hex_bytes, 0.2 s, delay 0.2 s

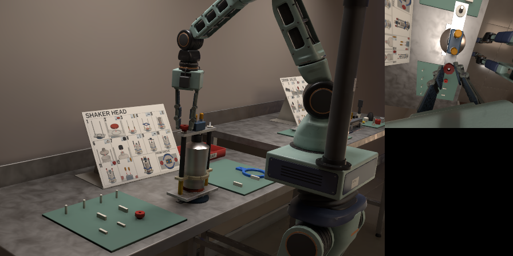R -3 339 1568, 0 100 1, 97 0 -23, 31. Base. Camera 619, 1 22 98, 100 -7 0

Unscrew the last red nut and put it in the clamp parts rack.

8037FC7FF80C7FF24ECE7800800800
